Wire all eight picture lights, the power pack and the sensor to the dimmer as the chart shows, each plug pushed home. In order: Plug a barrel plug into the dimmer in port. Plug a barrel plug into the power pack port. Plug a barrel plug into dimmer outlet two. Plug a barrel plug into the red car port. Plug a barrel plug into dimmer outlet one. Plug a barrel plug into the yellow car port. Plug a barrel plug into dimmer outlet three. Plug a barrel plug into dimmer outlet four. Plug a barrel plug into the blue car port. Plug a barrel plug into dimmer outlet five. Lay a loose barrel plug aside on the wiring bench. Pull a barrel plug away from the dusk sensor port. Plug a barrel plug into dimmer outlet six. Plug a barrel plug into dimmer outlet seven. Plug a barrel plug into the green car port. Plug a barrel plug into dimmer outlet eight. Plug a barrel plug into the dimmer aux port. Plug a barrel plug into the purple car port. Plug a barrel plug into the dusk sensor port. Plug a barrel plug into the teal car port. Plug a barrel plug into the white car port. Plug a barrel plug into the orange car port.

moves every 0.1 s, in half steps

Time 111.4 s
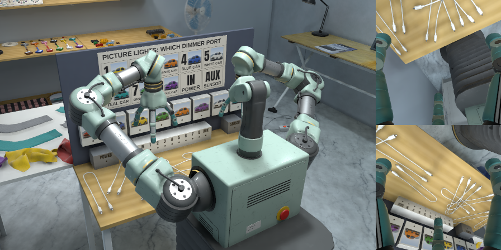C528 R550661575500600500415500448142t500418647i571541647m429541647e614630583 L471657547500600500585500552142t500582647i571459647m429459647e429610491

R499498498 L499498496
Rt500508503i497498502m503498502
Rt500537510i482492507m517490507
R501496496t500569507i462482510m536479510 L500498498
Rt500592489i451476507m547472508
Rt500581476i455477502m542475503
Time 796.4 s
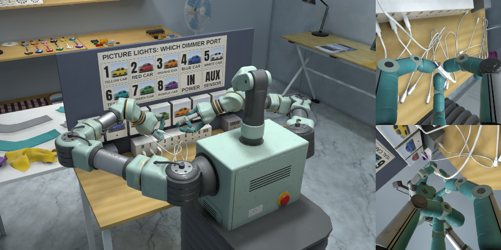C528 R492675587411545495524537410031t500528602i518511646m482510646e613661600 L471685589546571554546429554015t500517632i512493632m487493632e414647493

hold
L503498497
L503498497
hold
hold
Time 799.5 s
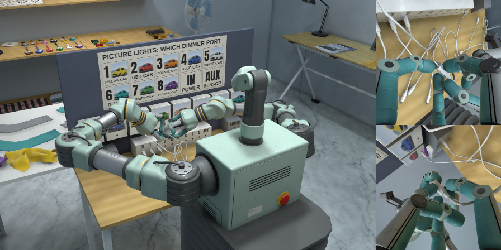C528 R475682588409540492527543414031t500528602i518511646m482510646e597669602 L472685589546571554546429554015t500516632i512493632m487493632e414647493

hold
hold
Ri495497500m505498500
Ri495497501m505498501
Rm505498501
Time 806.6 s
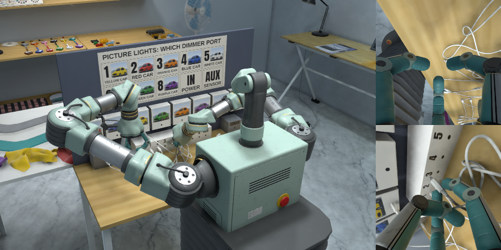C528 R482708611453569555512567427020t500528602i514506651m491503648e571644602 L449681544499600502437498578028t500522633i520489632m481489633e415622482

L498500483493486496500
hold
hold
L502498499
hold
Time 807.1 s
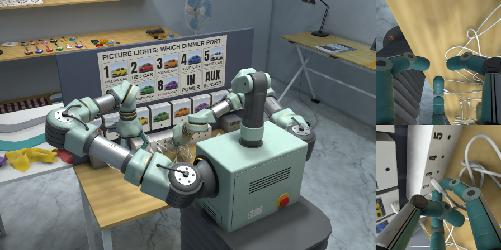C528 R482708611453569555512567427020t500528603i514506651m491503648e571644602 L448682542500600499434500575028t500522633i520489632m481489633e414622481

hold
hold
hold
R504496501
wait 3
R500502498
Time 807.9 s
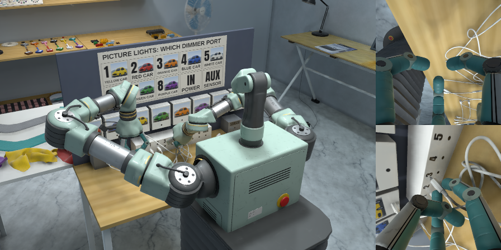C528 R482708611453569555512567427020t500528602i514506651m491503648e572644602 L448682542500600499434500575028t500522633i520489632m481489633e414622481

R498508500e490504498
R494516499e484502496
R494520501e481500495
R492522500e479498495
R492522500e477496495
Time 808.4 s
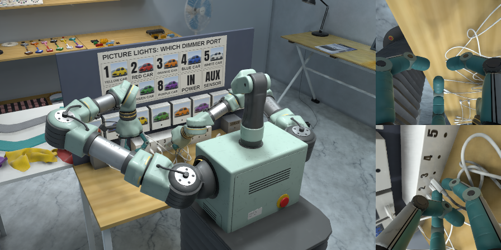C528 R480712611453569555512567427020t500528602i514506651m491503648e569643601 L448681542500600499434500575028t500522633i520489632m481489633e414622481

R492524500e475496494
R494524501e473494492
R496520501
R498516501e483496494
R500506500
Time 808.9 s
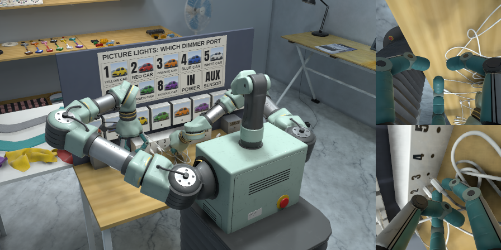C528 R479718612453569555512567427020t500528602i514506651m491503648e564642600 L448682542500600499434500575028t500522633i520489632m481489633e415623481

R502502499
hold
hold
hold
hold
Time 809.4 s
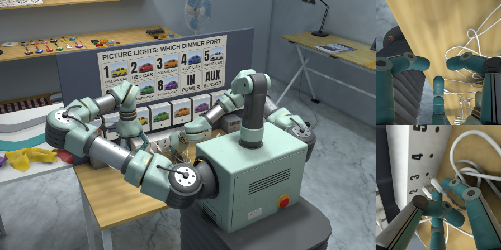C528 R479718612453569555512567427020t500528602i514506651m491503648e563641599 L448682542500600499434500575028t500522633i520489632m481489633e414622481

hold
R486506482503500503500e437446469
R486508489507502504500e383388430
R497498505510506502500e371372411
R510488519e422418437
